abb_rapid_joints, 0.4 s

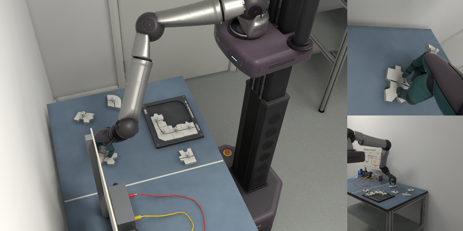R joints 14 99 46 63 64 -65 -50, 643 11 35, 0 0 -100, 50 -87 0, 12, tips 15 27 124, 15 66 125, 6 43 73, -10 41 65, -21 39 59. Torso joints 970. Camera 854 1058 1378, -29 -61 -74, -90 43 0
MoveAbsJ [14.4,98.7,46.1,63.2,64.4,-65.2,-50.5], vmax, fine, tool0;
g_MoveTo 12.4;
Set_thumb [15.2,27.1,123.7];
Set_index [15.3,65.8,124.8];
Set_middle [5.9,43.2,73.3];
Set_ring [-9.9,40.5,65.3];
Set_little [-21.1,39.2,59.1];
Set_torso [969.7];

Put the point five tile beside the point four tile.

MoveAbsJ [14.2,99.3,45.8,62.6,64.2,-64.8,-50.3], vmax, fine, tool0;
g_MoveTo 13.0;
Set_thumb [15.3,27.0,124.6];
Set_index [15.5,66.6,125.6];
Set_middle [6.2,43.4,74.7];
Set_ring [-9.8,40.5,65.9];
Set_little [-20.9,39.2,58.7];
